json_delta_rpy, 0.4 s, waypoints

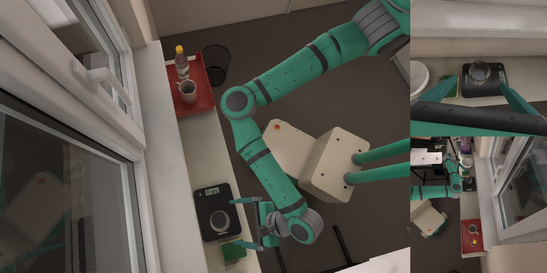R 101 645 861, 48 34 -81, 56 -83 -1, 128. Camera 224 646 1686, 17 -26 -95, -85 -53 -1

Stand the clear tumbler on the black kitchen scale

{"arm": {"position": {"x": -24.0, "y": -17.0, "z": 40.3}, "rotation": {"roll": -0.5, "pitch": -0.1, "yaw": -0.3}}}
